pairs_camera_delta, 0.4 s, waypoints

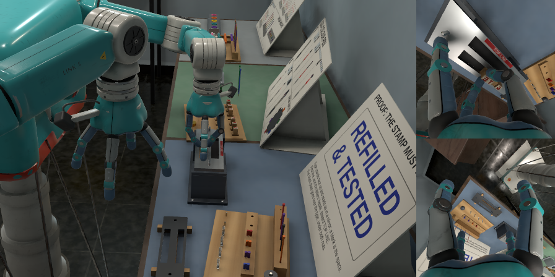R -138 44 781, -5 87 49, 9 -49 87, 126, tips 0 -73 123, 72 0 123, 0 72 123, -72 0 123. L -10 8 1156, -4 90 42, 100 4 1, 8, tips 0 10 123, 81 0 120, 0 -11 124, -75 0 122. Base. Camera 678, 5 -87 -49

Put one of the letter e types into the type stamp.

R: position x=+0 y=+0 z=+0 | L: position x=+0 y=-1 z=+0 rotation rx=+0.2 ry=+0.6 rz=-0.9 grip=+7 thumb thumb_x=+0 thumb_y=+3 thumb_z=+0 index index_x=+0 index_y=+0 index_z=+0 middle middle_x=+0 middle_y=-3 middle_z=+0 ring ring_x=+0 ring_y=+0 ring_z=+0 | base forward=+0 left=+0 turn_left=+0.0
